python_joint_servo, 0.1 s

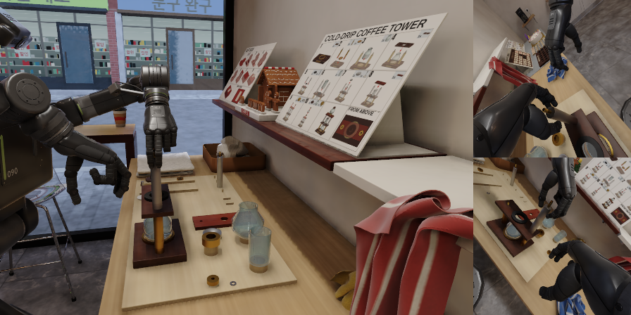R joints 138 68 -110 136 95 -62 35, 361 -180 1033, 0 1 -100, 82 57 0, 63, tips 15 8 125, 24 85 126, 6 86 126, -10 40 66, -22 39 59. L joints 115 30 -90 102 109 -60 0, 434 -13 1055, 0 1 -100, -29 96 1, 30, tips 14 -24 125, 24 -69 125, 6 -70 125, -10 -41 60, -22 -41 54. Torso joints 235. Base. Camera 642 -770 1281, 0 96 -27, 100 1 2
right.servo_j([2.416, 1.192, -1.913, 2.371, 1.661, -1.081, 0.615])
right.gripper.move(0.063)
right.move_thumb(0.015, 0.008, 0.125)
right.move_index(0.024, 0.085, 0.126)
right.move_middle(0.006, 0.086, 0.126)
right.move_ring(-0.010, 0.040, 0.066)
right.move_little(-0.022, 0.039, 0.059)
left.servo_j([2.015, 0.530, -1.563, 1.787, 1.901, -1.047, 0.005])
left.gripper.move(0.030)
left.move_thumb(0.014, -0.024, 0.125)
left.move_index(0.024, -0.069, 0.125)
left.move_middle(0.006, -0.070, 0.125)
left.move_ring(-0.010, -0.041, 0.060)
left.move_little(-0.022, -0.041, 0.054)
torso.move(0.235)
base.move(0.000, 0.000, 0.000)

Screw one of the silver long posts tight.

right.servo_j([2.416, 1.191, -1.913, 2.370, 1.662, -1.082, 0.615])
right.move_thumb(0.015, 0.007, 0.125)
right.move_index(0.024, 0.086, 0.126)
right.move_little(-0.021, 0.039, 0.058)
left.servo_j([2.152, 0.522, -1.679, 1.917, 1.658, -1.012, 0.621])
left.move_thumb(0.015, -0.024, 0.125)
left.move_ring(-0.010, -0.040, 0.064)
left.move_little(-0.021, -0.040, 0.058)
base.move(0.000, 0.000, 0.001)
